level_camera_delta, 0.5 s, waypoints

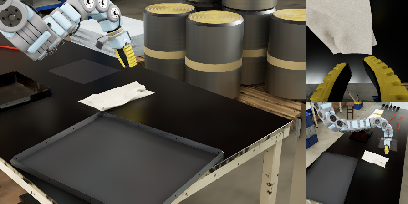R -107 632 1775, 36 93 -5, -60 27 76, 25. Camera 729, -1 41 91, 100 2 0

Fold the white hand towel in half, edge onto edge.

R548509419506497542499
